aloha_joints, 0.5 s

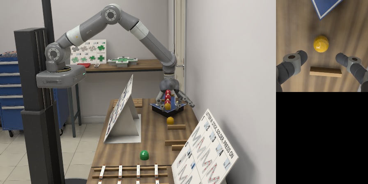R joints -2 52 5 84 -18 49 -20, 694 59 98, 3 2 -100, 96 26 3, 53, tips 0 -40 176, 30 124 157, 0 36 178, -30 125 157. Torso joints 862. Base. Camera 872 -1679 700, -20 94 -28, 98 20 -3
[-0.029, 0.913, 0.088, 1.472, -0.309, 0.853, -0.346, 0.35, 0.000, -0.040, 0.176, 0.030, 0.124, 0.157, 0.000, 0.036, 0.178, -0.030, 0.125, 0.157, 0.862, 0.000, 0.000, 0.000]

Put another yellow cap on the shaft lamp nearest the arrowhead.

[-0.030, 0.930, 0.084, 1.471, -0.306, 0.830, -0.337, 0.35, 0.000, -0.040, 0.176, 0.030, 0.124, 0.157, 0.000, 0.037, 0.178, -0.030, 0.124, 0.158, 0.861, 0.000, 0.000, 0.000]
